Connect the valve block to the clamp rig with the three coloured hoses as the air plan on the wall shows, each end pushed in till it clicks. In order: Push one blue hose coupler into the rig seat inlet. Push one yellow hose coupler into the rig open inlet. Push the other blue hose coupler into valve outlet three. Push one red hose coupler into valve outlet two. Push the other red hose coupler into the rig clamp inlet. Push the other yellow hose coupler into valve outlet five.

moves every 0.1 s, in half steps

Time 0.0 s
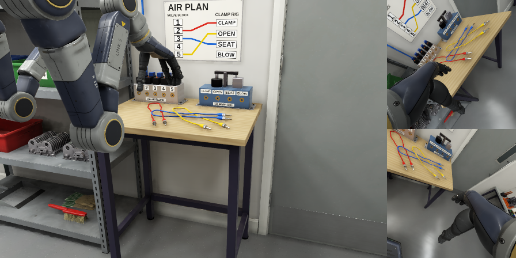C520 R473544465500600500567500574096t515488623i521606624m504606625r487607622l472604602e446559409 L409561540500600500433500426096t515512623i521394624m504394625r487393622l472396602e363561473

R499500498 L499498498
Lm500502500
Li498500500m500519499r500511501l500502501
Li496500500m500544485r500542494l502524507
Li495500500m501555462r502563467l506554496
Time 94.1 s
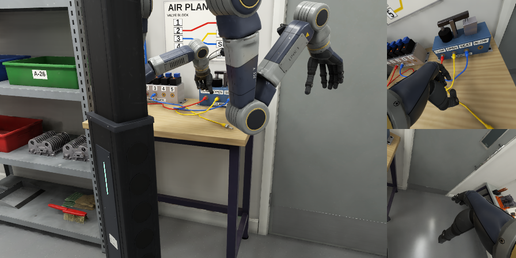C520 R594551481500600500574500567096t515488623i521606624m504606625r487607622l472604602e535561444 L518581587525597491503490401014t517474606i517432608m506457574r490460566l478461559e437557538

L510502466503536498500e479504475
L510502466502536496500e479502480
L509506464502536496500e473498486
L508508465502536496500e469494495
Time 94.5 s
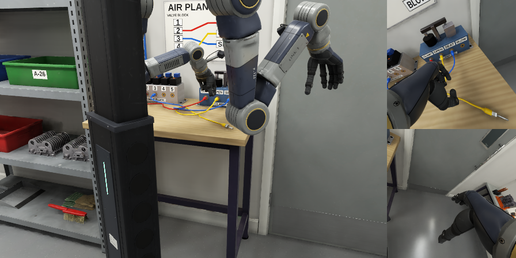C520 R594551481500600500574500567096t515488623i521606624m504606625r487607622l472604602e535561444 L521582579524596487475493403014t517474606i517432608m506457574r490460566l478461559e432557534

L508512465502536496500e467488503
L509516467502536496500
L510520466501536495500
L510522466501536495500
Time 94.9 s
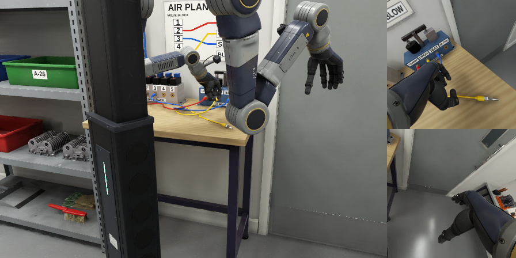C520 R594551481500600500574500567096t515488623i521606624m504606625r487607622l472604602e535561444 L523586572522596482449496414014t517474606i517432608m506457574r490460566l478461559e425554535

L509522467502536496500
L509526467500536496500
L509532467500536496500
L510534469500534496500
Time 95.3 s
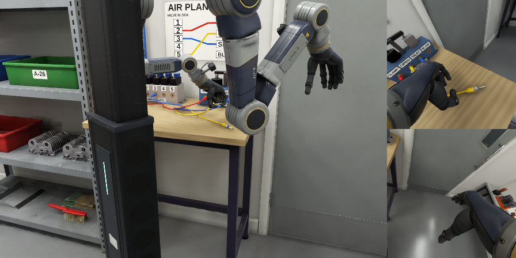C520 R594551481500600500574500567096t515488623i521606624m504606625r487607622l472604602e535561444 L526592565519595477427499432014t517474606i517432608m506457574r490460566l478461559e420549541

L507532473500528496500
L502518483501516497500
L500504493
hold
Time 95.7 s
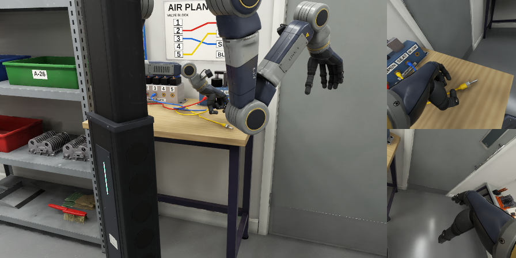C520 R594551481500600500574500567096t515488623i521606624m504606625r487607622l472604602e535561444 L527597561518595475418500442014t517474606i517432608m506457574r490460566l478461559e419546545

hold
L506512490
L511528480500498500500
L514534476
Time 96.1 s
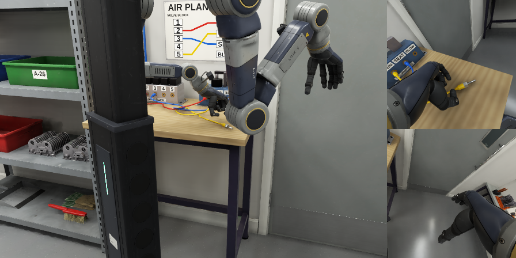C520 R594551481500600500574500567096t515488623i521606624m504606625r487607622l472604602e535561444 L528600559518595475419500442014t517474606i517432608m506457574r490460566l478461559e420548543

L513536479500498500500
L511536480500498500500
L509532483
L507522489
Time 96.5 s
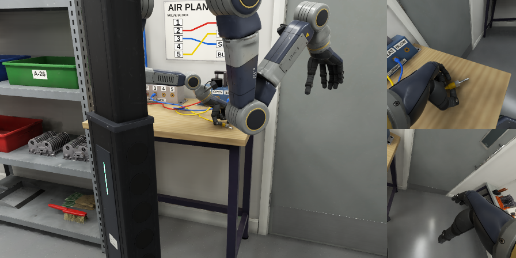C520 R594551481500600500574500567096t515488623i521606624m504606625r487607622l472604602e535561444 L531608555518595475419500441014t517474606i517432608m506457574r490460566l478461559e423552539

L503516494
hold
L499502498m500500501
L499500498t501496500i500504500
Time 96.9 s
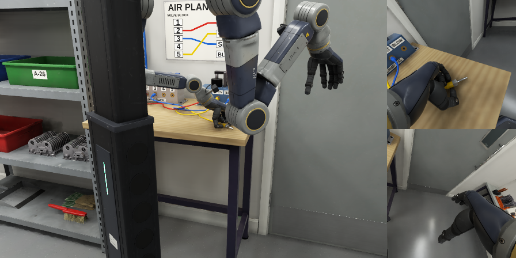C520 R594551481500600500574500567096t515488623i521606624m504606625r487607622l472604602e535561444 L532610554518595475419500441014t517474606i517432608m506457574r490460566l478461559e424552539

Lt501495500i501505500
Li501505500
Li500505500
Lt500499500i500505500
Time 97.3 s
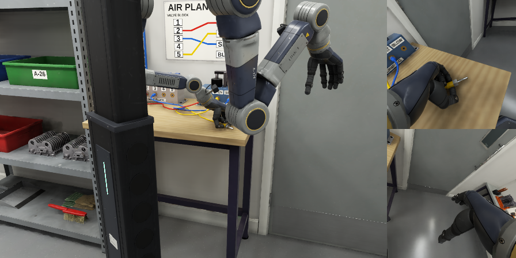C520 R594551481500600500574500567096t515488623i521606624m504606625r487607622l472604602e535561444 L532610554518595475419500441007t518469606i518438608m506457574r490460566l478461559e424552539

Li499500500
Lt500499499i501503498m500500499
Lt500495497i501506496m500500497r500500497l501500498
Lt501493496i502509495
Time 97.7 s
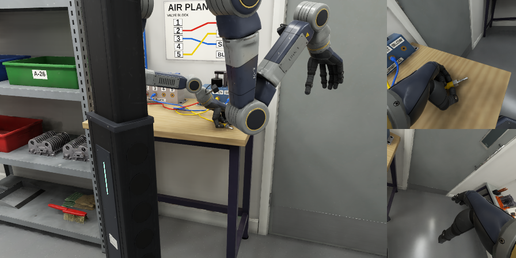C520 R594551481500600500574500567096t515488623i521606624m504606625r487607622l472604602e535561444 L532610554518595475419500441005t518468606i518440607m506457572r490460564l479461558e424552539

Li501507497m500500497r500500497l501500497
Lt501492497i501508498m500500497r500500497
L499494498m500500497l500500498
L499488498t500492497m500500497r500500497l500500498
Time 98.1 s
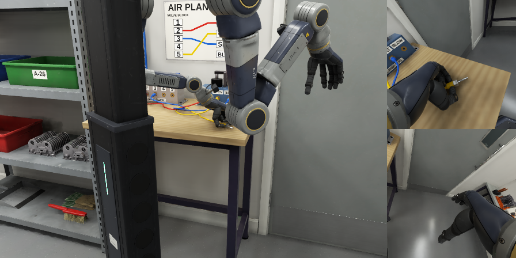C520 R594551481500600500574500567096t515488623i521606624m504606625r487607622l472604602e535561444 L532609554518595475419500441003t518467606i518441607m506457569r490460561l479461555e424552539

L497480499m500500497l500499498
L497474499i502508496m500500497r500499497l500499498
L499482498
Lt501492495m500499497r500499498l500499498
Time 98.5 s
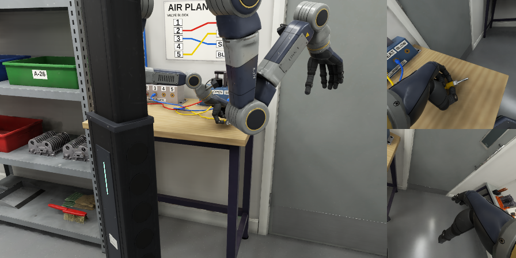C520 R594551481500600500574500567096t515488623i521606624m504606625r487607622l472604602e535561444 L532606554518595475419500441003t517467606i519441607m506457565r490459558l479459553e423552539

hold
L499500498
Lm500499499r499499499l500499499
hold
L494490506500496500500t502486492i502514493m500500501r500498500
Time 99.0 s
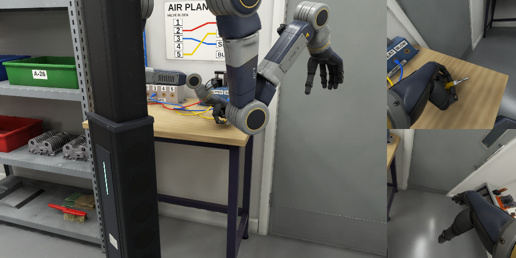C520 R594551481500600500574500567096t515488623i521606624m504606625r487607622l472604602e535561444 L532606554518595475419500441004t518467606i519441607m506455563r490458556l478458551e424552539

L487472521500490500500t503479486i503520487m500500501r500499500
L480456537498482501500t503478486
L475446549498472501500t503477485i505522486m500500499
L471448557498466504500e497504490
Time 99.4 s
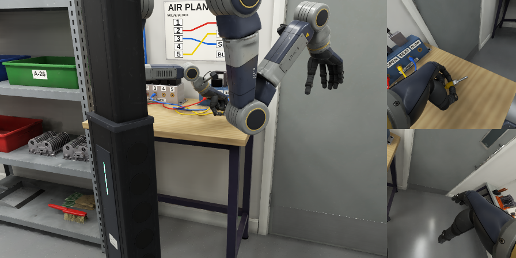C520 R594551481500600500574500567096t515488623i521606624m504606625r487607622l472604602e535561444 L528597562521595477428499430003t518466606i519441607m506455564r490457556l478458551e422552537

L468456556498464504500r500499499e496498505
L466466552498464504500e498498501
L466472552498464504500
L468476551498462504500
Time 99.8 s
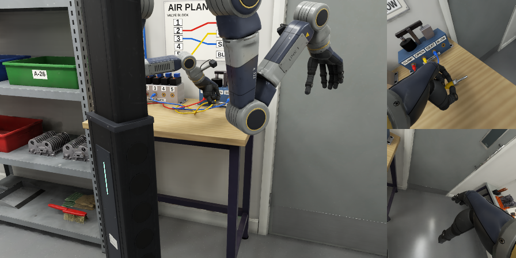C520 R594551481500600500574500567096t515488623i521606624m504606625r487607622l472604602e535561444 L521589574525595481451495413002t519466606i518442608m506455563r490457556l478458551e421552536

L469480550498462504500
L469484550497464502500
L469486550497464502500
L469488550497464502500
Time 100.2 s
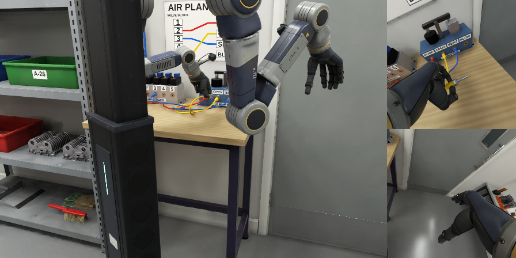C520 R594551481500600500574500567096t515488623i521606624m504606625r487607622l472604602e535561444 L514585586528595486478492403002t519466606i518442608m506455563r490457556l478458551e425555534

L470488548497464502500
L469488546497464502500
L464488546498464501500
L460490547498462501500
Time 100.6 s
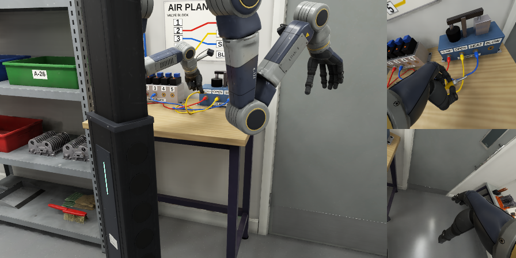C520 R594551481500600500574500567096t515488623i521606624m504606625r487607622l472604602e535561444 L507583597530595491506489401002t519466606i518442608m506455563r490457556l478458551e430556535

L459492540496462500500
L457496537496464500500
L454500536497464499500
L452502533497464499500
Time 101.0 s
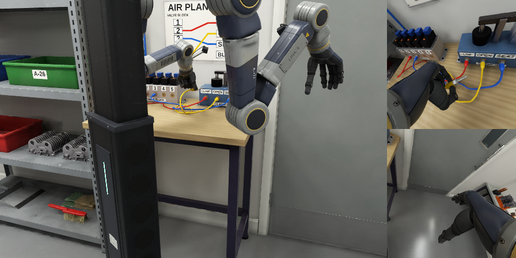C520 R594551481500600500574500567096t515488623i521606624m504606625r487607622l472604602e535561444 L498582607532595497534486407002t519466606i518441608m506455563r490457556l478458551e431555537

L452504528496464500500
L449504528496464500500e497496511
L446506527497464499500e496496509
L444506528497462499500e497496506
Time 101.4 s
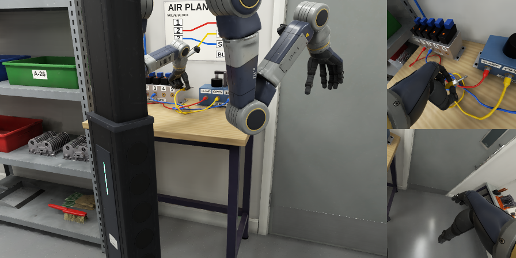C520 R594551481500600500574500567096t515488623i521606624m504606625r487607622l472604602e535561444 L487584614533594503558482421002t519466606i518441608m506455563r490457556l478458551e431555538

L443506526497462499500e498496508
L442508527496464498500e497496511
L438510529496464498500e497496511
L440516533497464499500e498494513
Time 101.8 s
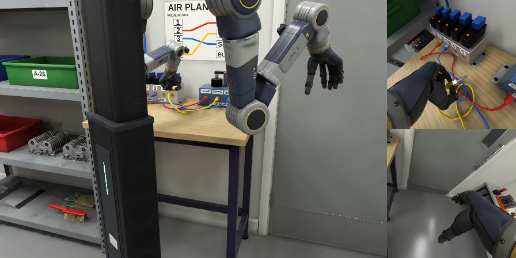C520 R594551481500600500574500567096t515488623i521606624m504606625r487607622l472604602e535561444 L474586620533594510578479441002t519466606i518441608m506455563r490457556l478458551e431554540

L443528538499464498500e498492517
L455538538498466497500
L474544538498470497500
L491544533499476498500
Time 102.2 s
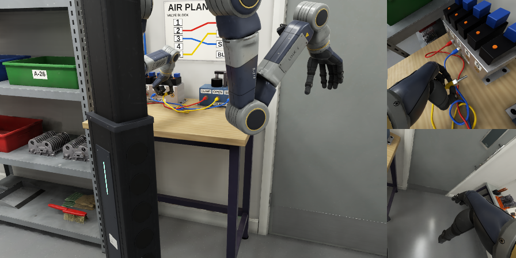C520 R594551481500600500574500567096t515488623i521606624m504606625r487607622l472604602e535561444 L464594630532593516590476463002t519466606i518441608m506455563r490457556l478458551e432552545

L500536523500484500500
L503524510
L501508502
hold
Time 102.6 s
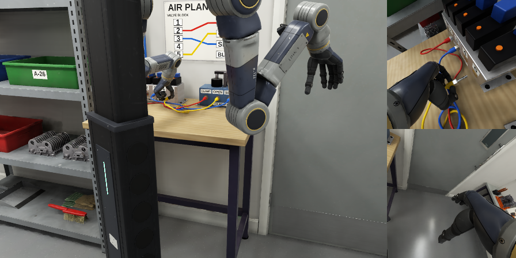C520 R594551481500600500574500567096t515488623i521606624m504606625r487607622l472604602e535561444 L464600633530593518592476470002t519466606i518441608m506455563r490457556l478458551e434551548

L499498498500498500500
L501498497
hold
hold
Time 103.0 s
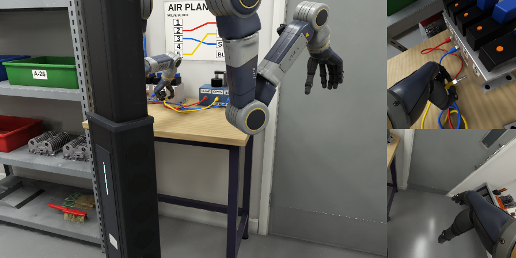C520 R594551481500600500574500567096t515488623i521606624m504606625r487607622l472604602e535561444 L464600633530594518593476471002t519466606i518441608m506455563r490457556l478458551e434551548

L501498502500502500500t501478486i505523484
L503496505498504501500
L505494509497506502500
L505496509497506502500
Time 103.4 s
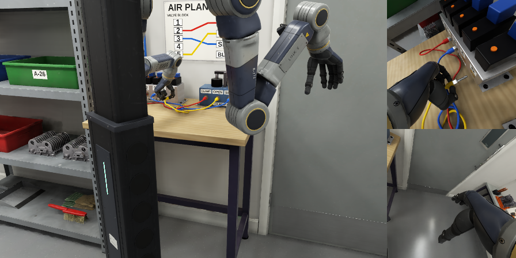C520 R594551481500600500574500567096t515488623i521606624m504606625r487607622l472604602e535561444 L465600634530594516592476469002t519466606i518441608m506455563r490457556l478458551e434550550

L503498510497506502500
L505498509
L502498508
L501498506500500500500
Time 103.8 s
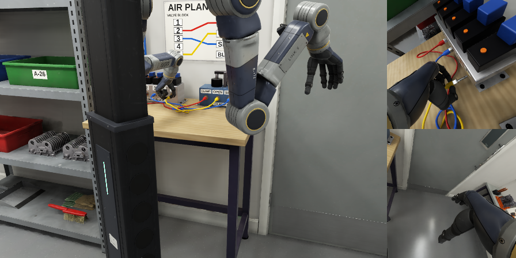C520 R594551481500600500574500567096t515488623i521606624m504606625r487607622l472604602e535561444 L466599637530595513591476467002t519466606i518441608m506455563r490457556l478458551e435548553

L503498505
L504496507
L504498507
L503498505
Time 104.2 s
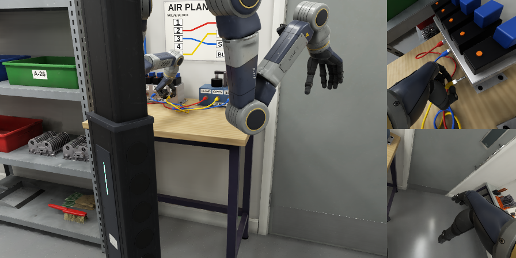C520 R594551481500600500574500567096t515488623i521606624m504606625r487607622l472604602e535561444 L467599639530595513591476467002t519466606i518441608m506455563r490457556l478458551e436547555

hold
L502496499
hold
hold
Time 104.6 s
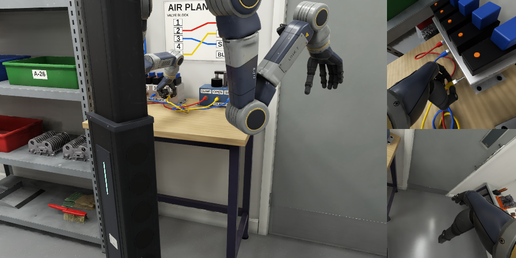C520 R594551481500600500574500567096t515488623i521606624m504606625r487607622l472604602e535561444 L467599639530595513591476467002t519466606i518441608m506455563r490457556l478458551e436547556

hold
L504498502
L506498510
L506498515
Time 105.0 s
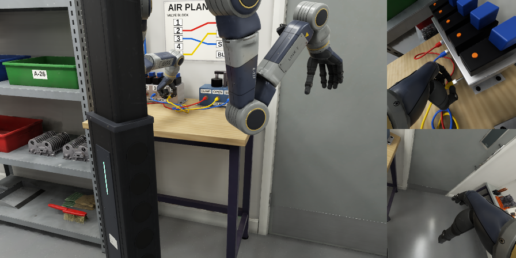C520 R594551481500600500574500567096t515488623i521606624m504606625r487607622l472604602e535561444 L467600640530595513591476467002t519466606i518441608m506455563r490457556l478458551e436546557

L508496518
L509496520
L509496520
L511496523
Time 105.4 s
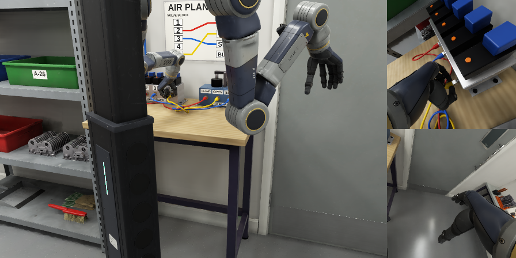C520 R594551481500600500574500567096t515488623i521606624m504606625r487607622l472604602e535561444 L468600643530595513592476468002t517465605i518441608m506455563r490457556l478458551e438545560

L512496525
L510496522
L508496518
hold
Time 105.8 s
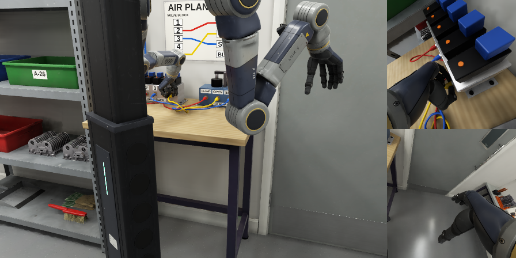C520 R594551481500600500574500567096t515488623i521606624m504606625r487607622l472604602e535561444 L469600646530595513592476468002t516465605i518441608m506455563r490457556l478458551e440543562

L508494514
hold
hold
L506496506
L503496498
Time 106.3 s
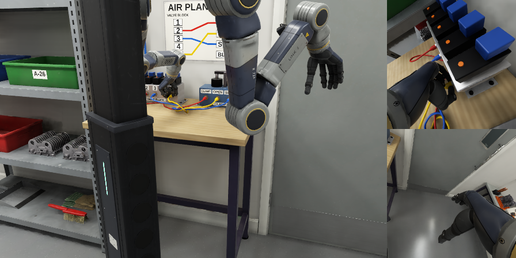C520 R594551481500600500574500567096t515488623i521606624m504606625r487607622l472604602e535561444 L469600645530594513591476468002t516465605i518441608m506455563r490457556l478458551e440543562

L500496493
L499496487
L499496487
hold
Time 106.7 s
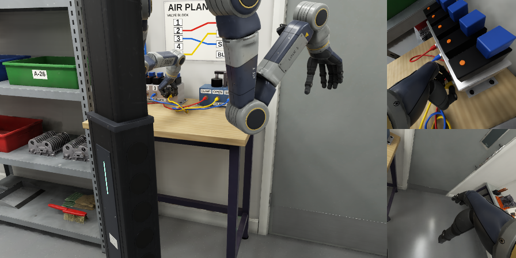C520 R594551482500600500574500567096t515488623i521606624m504606625r487607622l472604602e535561444 L469600645530594513591476467002t518465605i518441608m506455563r490457556l478458551e438544560

hold
Lt501489494i502513493
L500496493t499500500i500501500
L501496495t500501500i501499500
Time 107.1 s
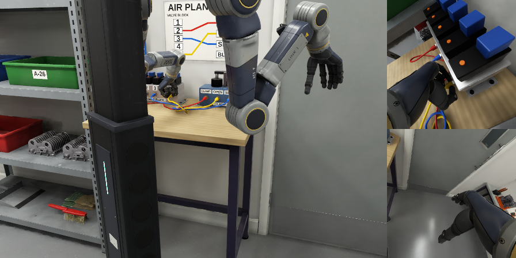C520 R594551481500600500574500567096t515488623i521606624m504606625r487607622l472604602e535561444 L469599645530595513591476467003t518466606i518439609m506455563r490457556l478458551e438544560

L501494495t500503501i500498499
L498482492t500504501i500498499
L496464489t499508500i499494498m500501503r500501502l500501501
L489448474t499505500i499495498m500501506r500504504l501502505
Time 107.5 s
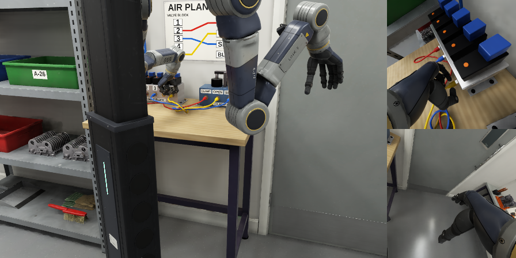C520 R594551481500600500574500567096t515488623i521606624m504606625r487607622l472604602e535561444 L468594643530594513591476467012t517472606i518434608m506456564r490458557l478459552e438544560

L482440457t500503500m500500506r500501505l500501503
L478442439i500499500m500500506r500501503l501502505e470518464
L474450425t500505500i500497500m500500506r500499504l501501504e471522454
L471452419t498513503i498489503e479526448
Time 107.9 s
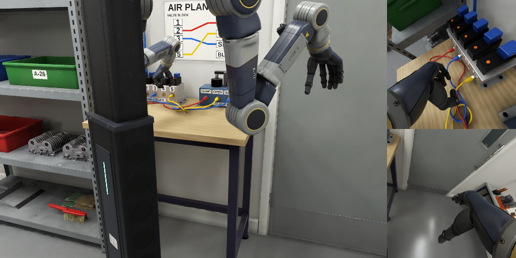C520 R594551481500600500574500567096t515488623i521606624m504606625r487607622l472604602e535561444 L463582629530594514591476467018t517476606i517430608m506457573r490459562l479461558e432549552

L471452419t499504500i499497500r500500503l500500502e485524446
L472454421t499508503i499492503r500500502e490520450
L475456426t499505502i499495502l500500501e493518456
L479462436t499510510i499487514r500501501e496514465
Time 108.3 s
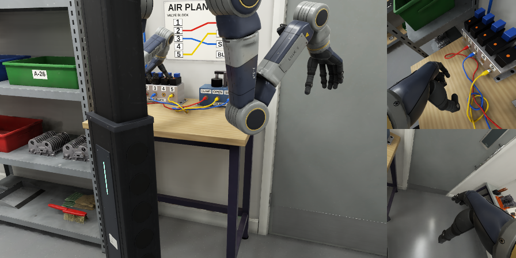C520 R594551481500600500574500567096t515488623i521606624m504606625r487607622l472604602e535561444 L458572613530594514591476467033t515486610i515420612m506456574r490459565l479461559e429554540

L482466446t500514514i500482514r500501501e498510473
L485474455t499521512i501482510e500508479
L489480465t501520505i501489502e498506485
L495488480t501511501i500492499
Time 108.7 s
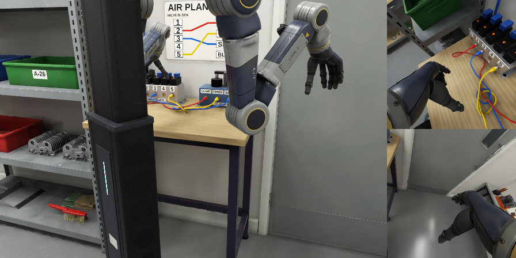C520 R594551481500600500574500567096t515488623i521606624m504606625r487607622l472604602e535561444 L455566604530594514591476467067t515510624i515399625m506456574r490460566l479461559e429556535

L498496492t500505499
hold
hold
hold
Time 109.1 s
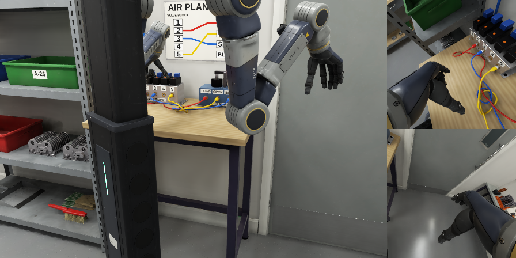C520 R594551481500600500574500567096t515488623i521606624m504606625r487607622l472604602e535561444 L455567604530595513591476467071t515512623i515396624m506456574r490460566l479461559e429556534

hold
hold
hold
hold
